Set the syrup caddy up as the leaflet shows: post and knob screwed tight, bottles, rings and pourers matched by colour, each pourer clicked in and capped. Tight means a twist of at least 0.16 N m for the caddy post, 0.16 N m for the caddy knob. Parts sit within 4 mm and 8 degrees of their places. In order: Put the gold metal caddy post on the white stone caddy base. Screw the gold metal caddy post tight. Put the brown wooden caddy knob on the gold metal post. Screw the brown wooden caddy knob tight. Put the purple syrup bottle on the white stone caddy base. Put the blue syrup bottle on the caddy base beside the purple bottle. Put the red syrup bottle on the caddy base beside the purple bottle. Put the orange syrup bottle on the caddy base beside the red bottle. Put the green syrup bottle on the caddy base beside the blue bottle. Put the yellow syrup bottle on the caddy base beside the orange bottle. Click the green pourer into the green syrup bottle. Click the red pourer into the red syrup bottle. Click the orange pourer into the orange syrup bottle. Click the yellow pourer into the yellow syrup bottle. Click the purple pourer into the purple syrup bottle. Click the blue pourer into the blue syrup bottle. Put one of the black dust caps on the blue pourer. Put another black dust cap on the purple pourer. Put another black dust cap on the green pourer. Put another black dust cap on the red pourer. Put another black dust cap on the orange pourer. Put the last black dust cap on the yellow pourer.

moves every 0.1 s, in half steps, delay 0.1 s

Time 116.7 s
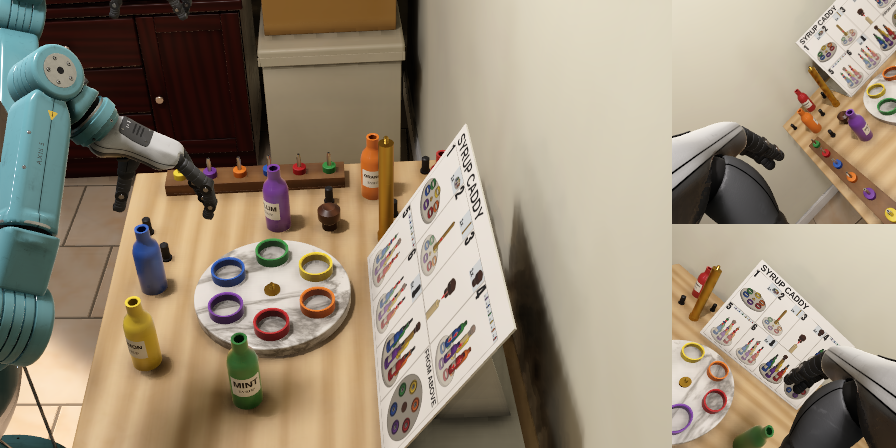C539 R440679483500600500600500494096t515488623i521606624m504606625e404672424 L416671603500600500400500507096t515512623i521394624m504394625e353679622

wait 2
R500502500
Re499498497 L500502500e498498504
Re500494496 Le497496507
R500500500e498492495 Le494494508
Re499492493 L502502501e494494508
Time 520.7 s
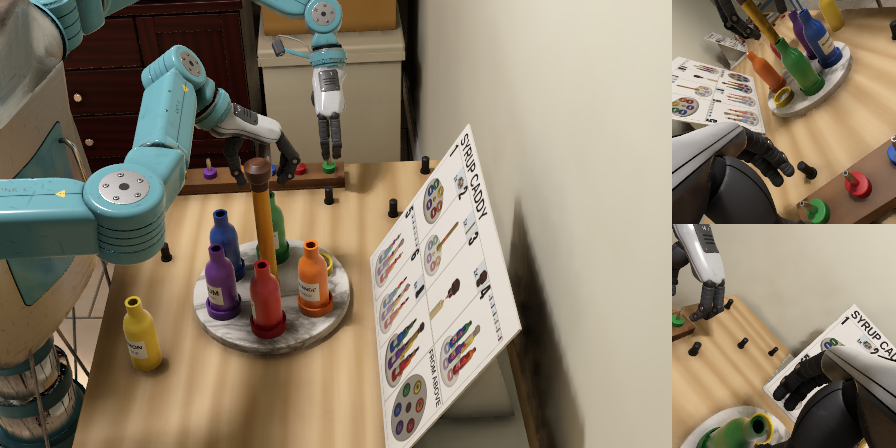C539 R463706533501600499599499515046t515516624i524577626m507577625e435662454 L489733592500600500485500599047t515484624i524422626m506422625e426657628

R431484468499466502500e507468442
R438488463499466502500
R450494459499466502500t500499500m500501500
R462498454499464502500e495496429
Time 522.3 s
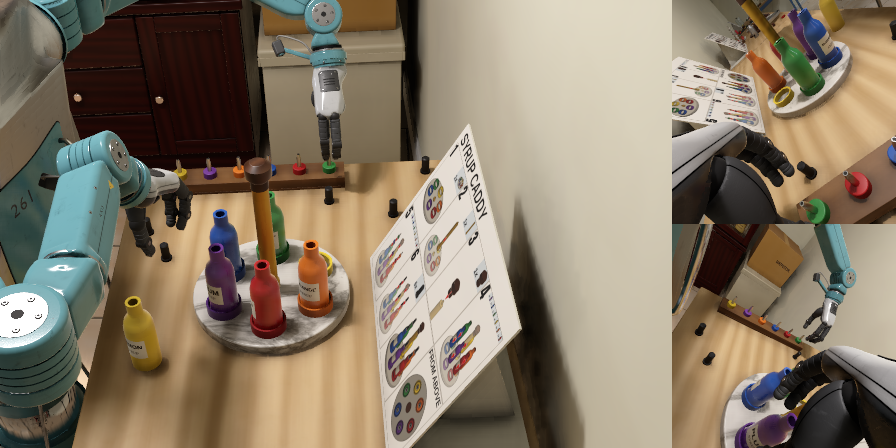C539 R432704496501600500542499591049t515515624i524579626m507579625e420658400 L489733592500600500485500599047t515484624i524422626m506422625e426656628

R466518454499466502500
R469524457500470500500
R473530463500478500500
R480536476499488502500
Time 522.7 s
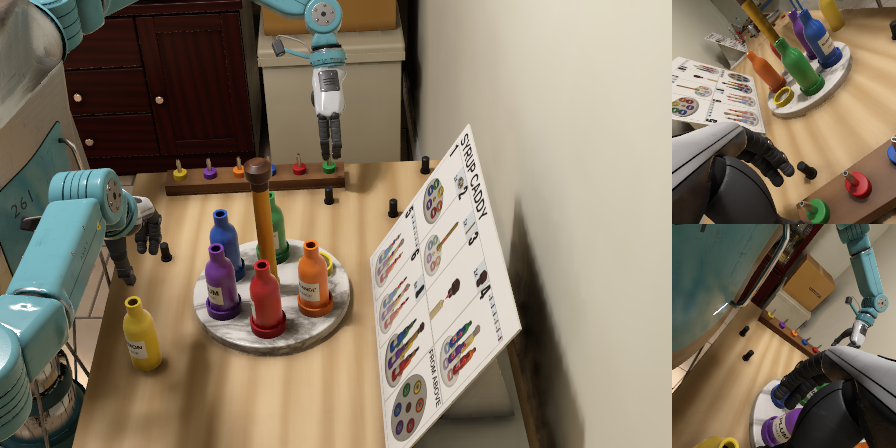C539 R424708486501600500520499598049t515515624i524579626m507579625e410660390 L489733592500600500485500599047t515484624i524422626m506422625e426656628

R489538486
R496532494498498499500
R499520497
R500510500500500500500
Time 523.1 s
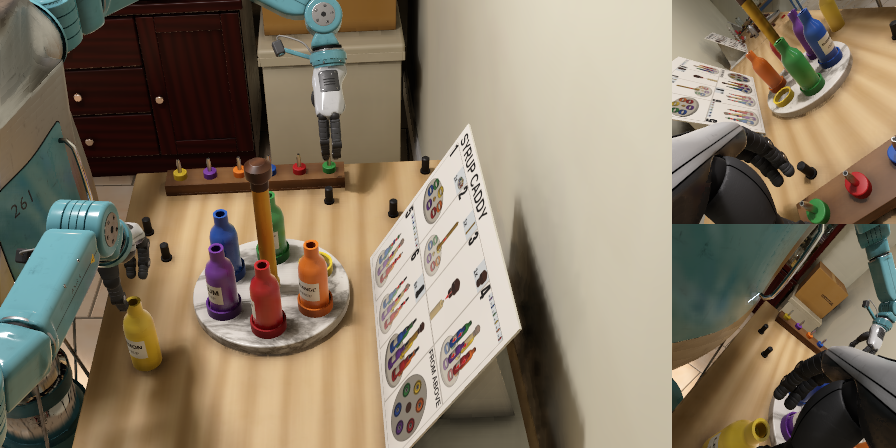C539 R421716482501600500514500599049t515515624i524579626m507579625e406664387 L489733592500600500485500599047t515484624i524422626m506422625e426656628

hold
hold
hold
R500504500
R500510500t500502500i500498500m500498500
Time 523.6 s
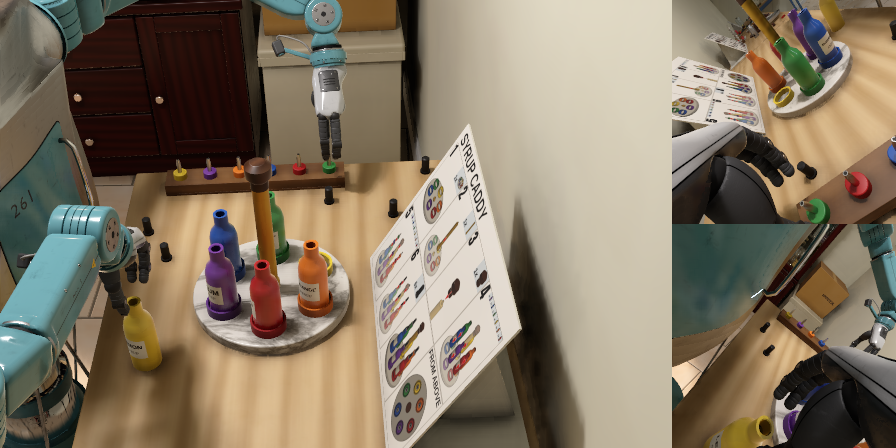C539 R421717482501600500514500599049t515515624i524579626m507579625e406665387 L489733592500600500485500599047t515484624i524422626m506422625e426656628

R500518500499500502500t500505500i500497500
R499524502t500502500e503506503
R499524502t500503500i500498500m500498500
R500522500t500508499i499495499m500496499
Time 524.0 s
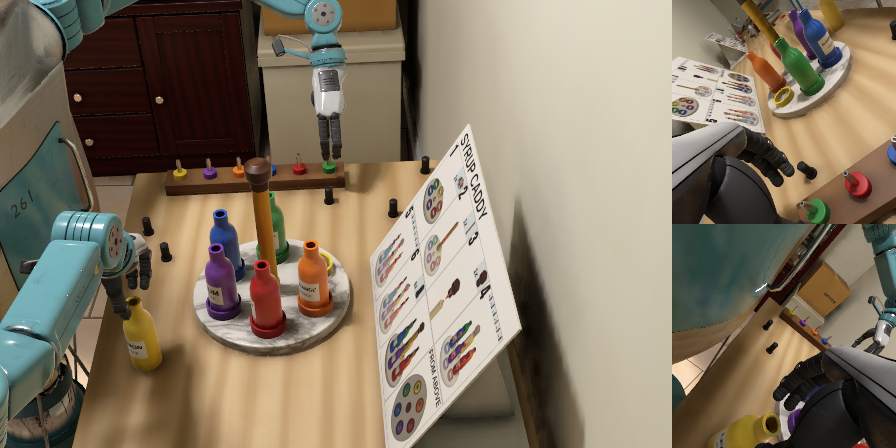C539 R421721482500600500514500599044t515518624i524576626m507577625e406666388 L489733592500600500485500599047t515484624i524422626m506422625e426656628

R501518498t500501500i500498500m500499500
R500514500m500499500
Ri500502500
R500502500i500501500
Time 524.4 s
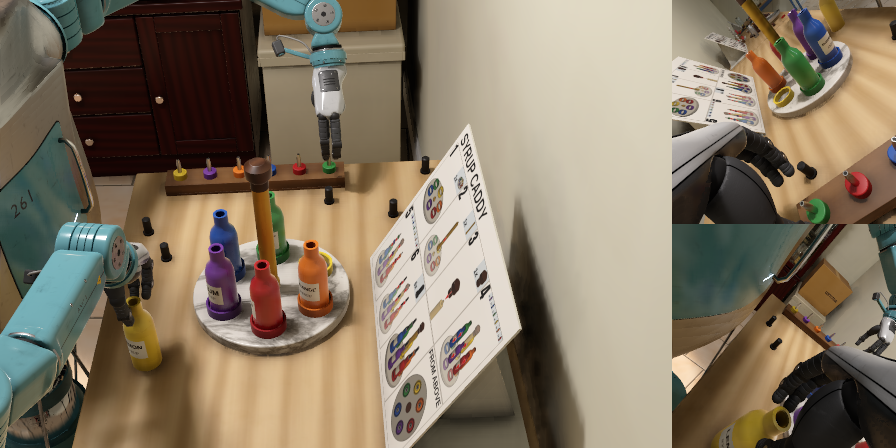C539 R421724482500600500514500599039t515521624i524574626m507575625e405668388 L489733592500600500485500599047t515484624i524422626m506422625e426656628

hold
Rt500501500i500499500
Rt500506500i500497500m500498500
Rt500502500
Rt500504500
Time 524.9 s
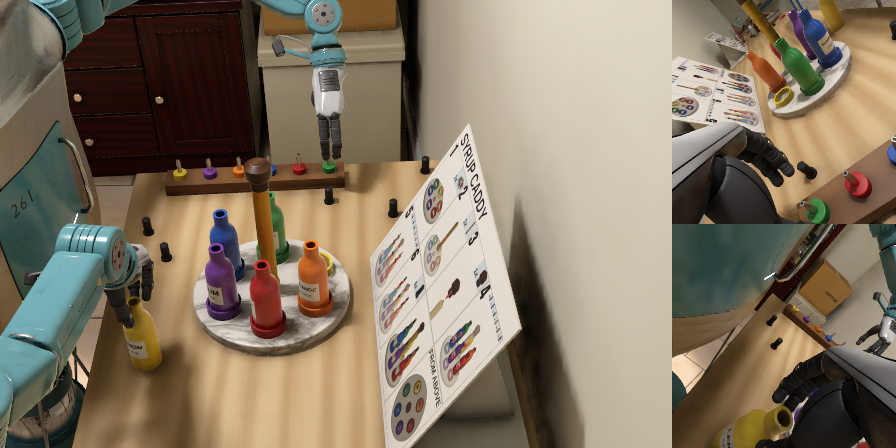C539 R421725482500600500514500599036t515522624i524573625m507574625e405668388 L489733592500600500485500599047t515484624i524422626m506422625e426656628

Rt501510498i499494499m500495499
Rt500501500i500499500m500499500
Rt500505499i500496500m500497500
Rt499500501i501497500m500497501
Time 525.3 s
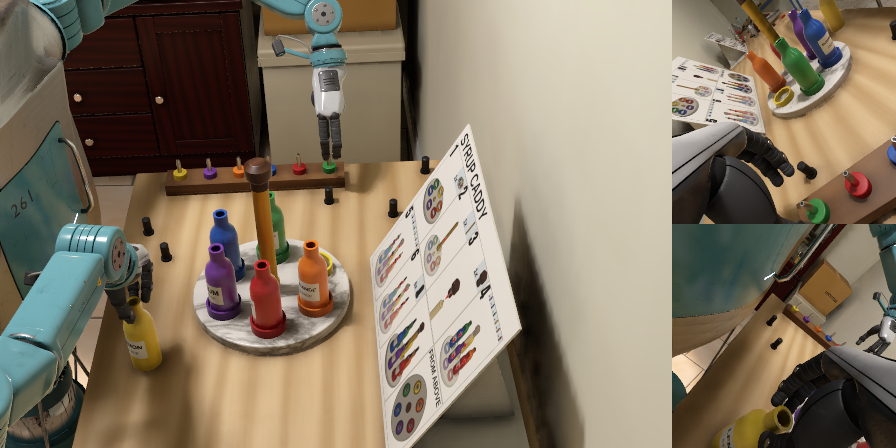C539 R421725482500600500514500599028t516527624i523569625m507571625e405668388 L489733592500600500485500599047t515484624i524422626m506422625e426656628

Ri500495500
Rt500502501i500495500m500496500
Rt500504500i500496500m500495500
Rt500504500i500495500m500495500
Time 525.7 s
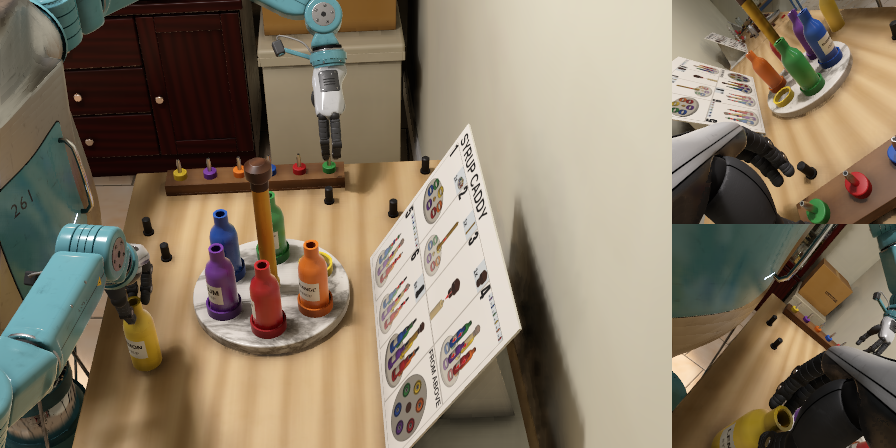C539 R421725482500600500514500599021t515529625i524564625m507567625e405668388 L489733592500600500485500599047t515484624i524422626m506422625e426656628

Rt500499500i500495500m500495500
Rt500499500i500501500m500495500
Ri500501500m500495500
Rt500503500i500498500m500499500
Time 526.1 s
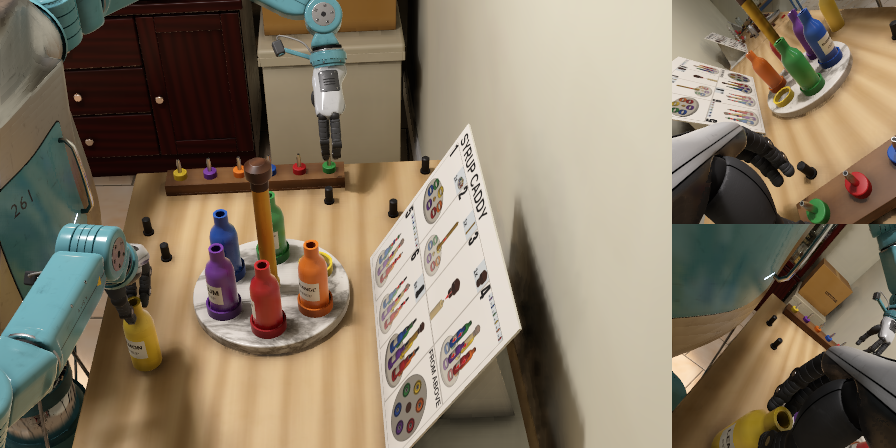C539 R421725482500600500514500599018t515528625i524562626m507561626e405668388 L489733592500600500485500599047t515484624i524422626m506422625e426656628

Rt501510498i499493499m499496498
Rt501517495i498490497m499493496
Rt502518494m499492496
Rt501515496
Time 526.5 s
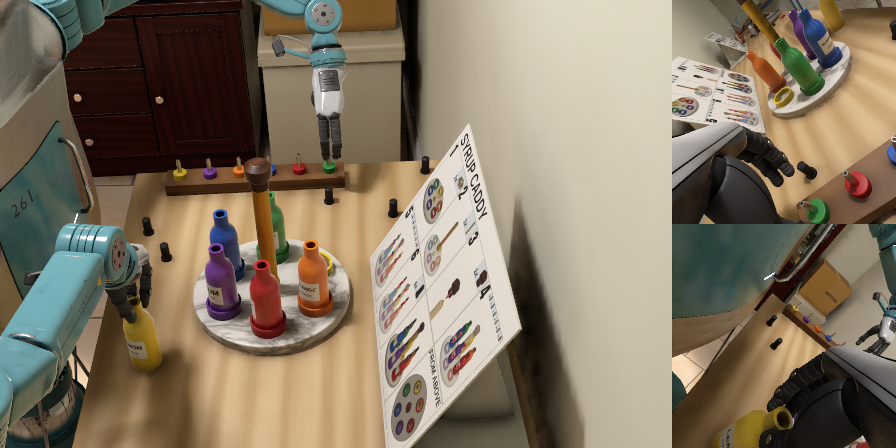C539 R421725482500600500514500599015t515530625i524560625m506561625e405668388 L489733592500600500485500599047t515484624i524422626m506422625e426656628

hold
R500500500i499492498
R500496500
R500492500
R502482501
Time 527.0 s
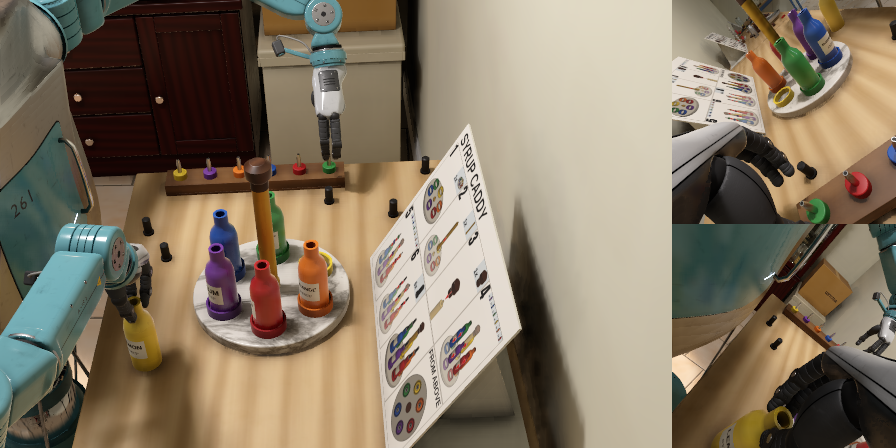C539 R421724482500600500514500599014t515531625i524560626m506560625e405668388 L489733592500600500485500599047t515484624i524422626m506422625e426656628

R502474501
R502464501
R504456500t501515495m500492497
R507448499t502517495i498490497m500491497
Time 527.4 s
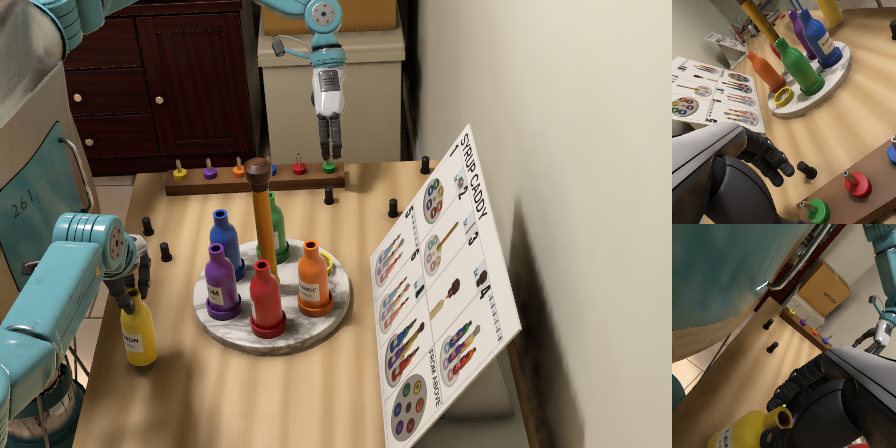C539 R422719483500600500514500599014t515531625i524560626m506560625e406665388 L489733592500600500485500599047t515484624i524422626m506422625e426656628

R513442501t502519494i498490496m500490496
R522438504i498489496
R532438506500498500500t502520493
R543442507
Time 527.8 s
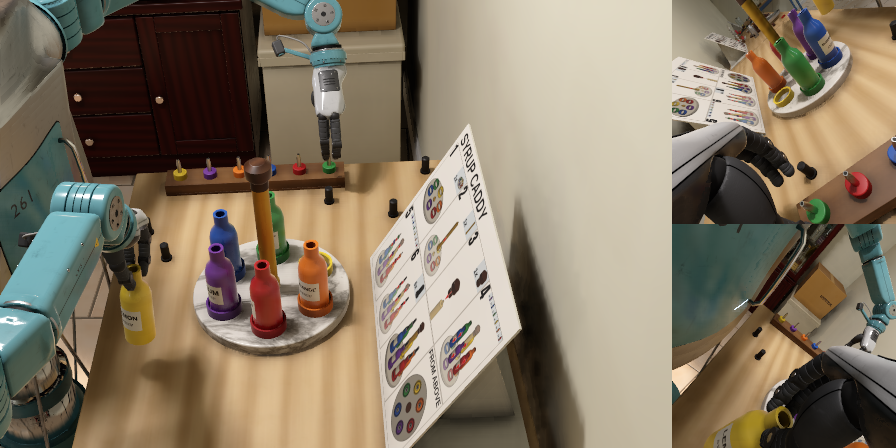C539 R424707483500600500514500599013t515531624i524559626m506560626e408659388 L489733592500600500485500599047t515484624i524422626m506422625e426656628

R553446509500498500500
R559448510500496500500e526470525
R563448511
R561450511500498500500
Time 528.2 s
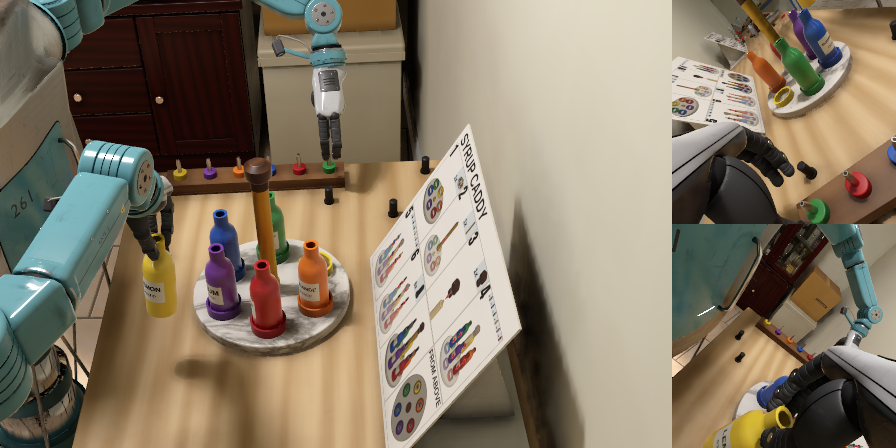C539 R435696484500600500512500599013t515532624i524559626m506560626e412652392 L489733591500600500485500599047t515484624i524422626m506422625e426656628

R559452510500498500500
R561454511500496500500
R564458514
R567468518500496500500
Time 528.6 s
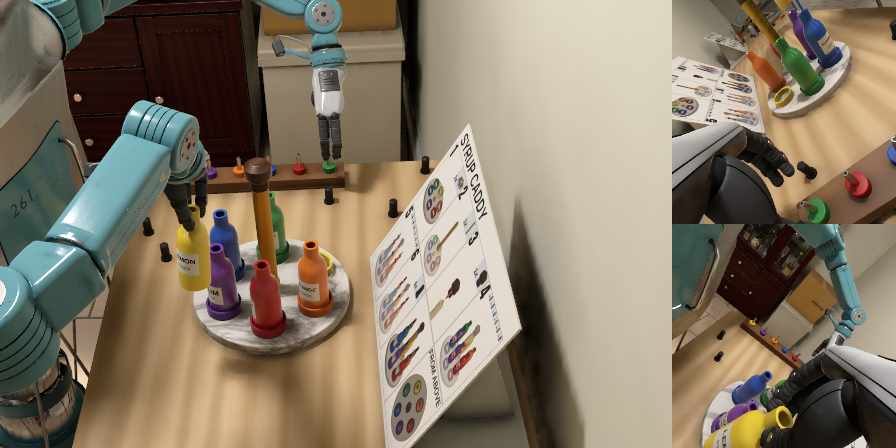C539 R448685486499600500509500600013t515532624i524559626m506560626e418648399 L489733591500600500485500599047t515484624i524422626m506422625e426656628

R572476520499494497500
R577486524499494497500e533490557
R578494527501494498500
R574498530500494500500
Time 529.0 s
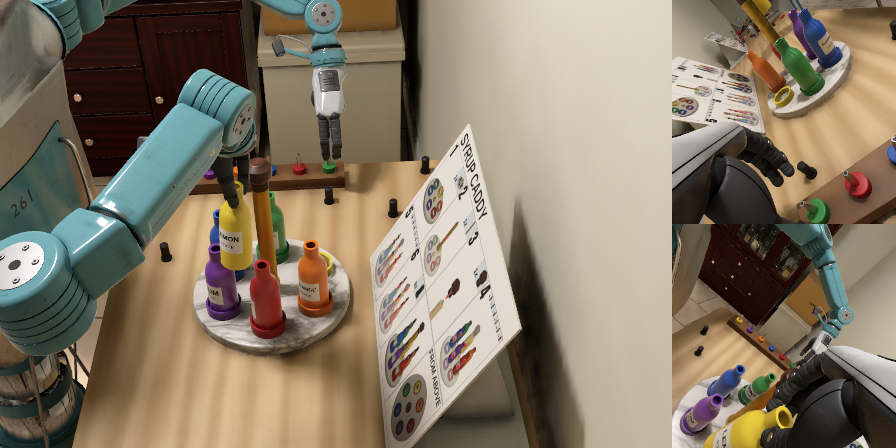C539 R465680491500600500505500600013t515532624i524559626m506560626e427646413 L489733591500600500485500599047t515484624i524422626m506422625e426656628

R573500534500494500500
R566500539499494497500
R556500546500494496500
R539500553502494496500
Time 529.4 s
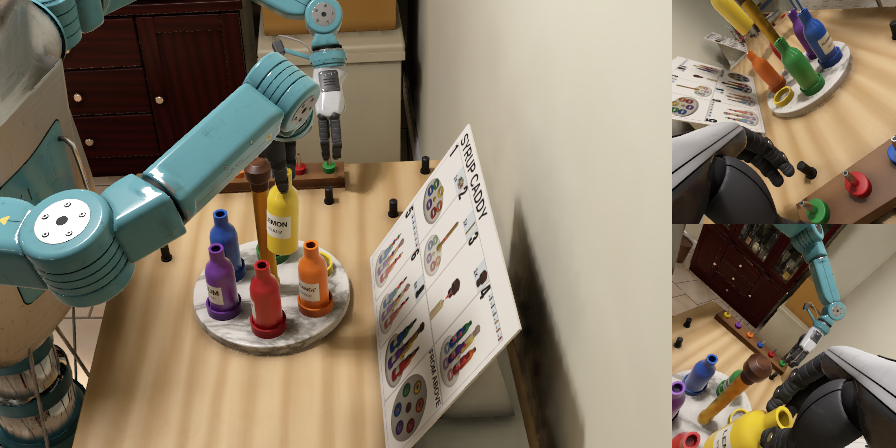C539 R480680499500600500500500600013t515532624i524559626m506560626e433646430 L489733592500600500485500599047t515484624i524422626m506422625e427656628

R525502560502494496500e510486569
R511504562502494496500
R505502562503496495500e502490552
R497500563503496495500
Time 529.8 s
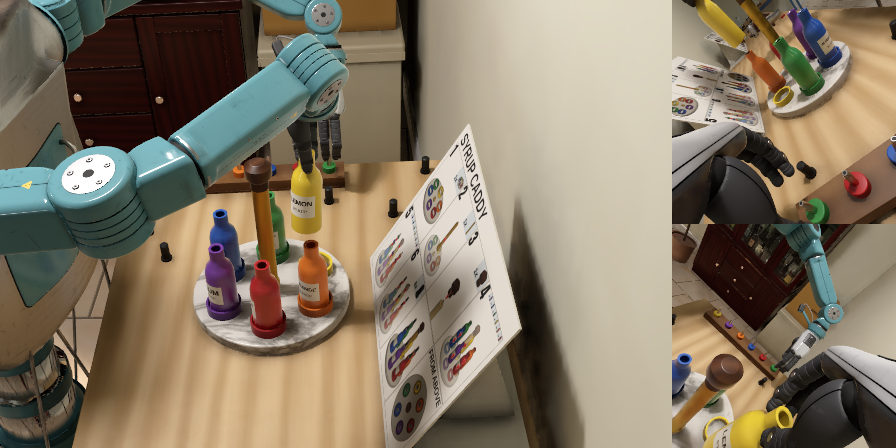C539 R485681510501600501496499600013t515532624i524559626m506560626e435645441 L489733592500600500485500599047t515484624i524422626m506422625e426657629

R495504559503496495500
R496520551
R499534539503498499500
R500546524501498498500
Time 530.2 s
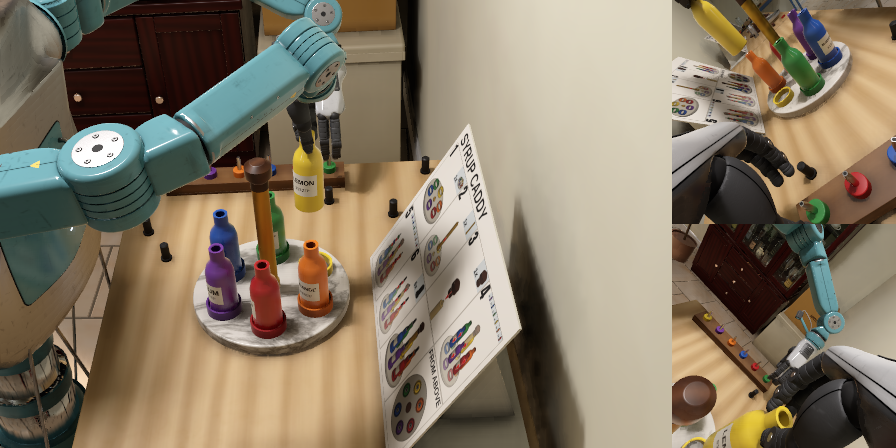C539 R484682522504600503493498600013t515532624i524559626m506560626e435645451 L489733592500600500485500599047t515484624i524422626m506422625e426656628

R500554509
R497560501e502528490
R497562497
R497560497
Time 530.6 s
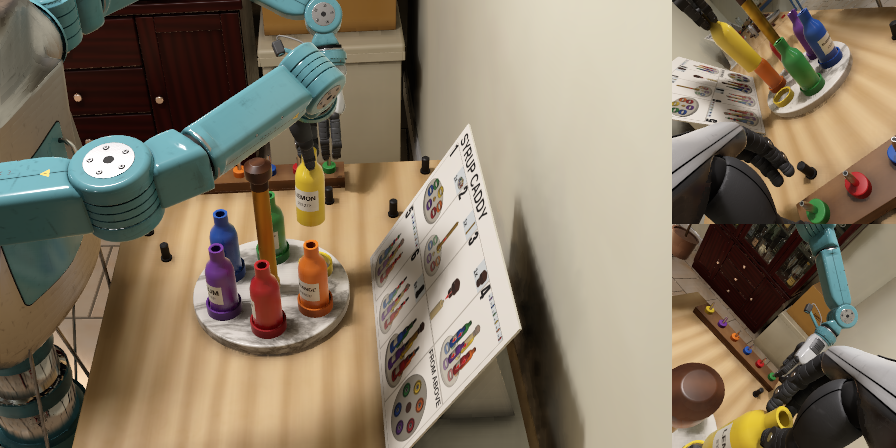C539 R484695525505600503492498600013t515532624i524559626m506560626e435653452 L489733592500600500485500599047t515484624i524422626m506422625e426656628

R498558499
R500552500
R500544500
R498536499
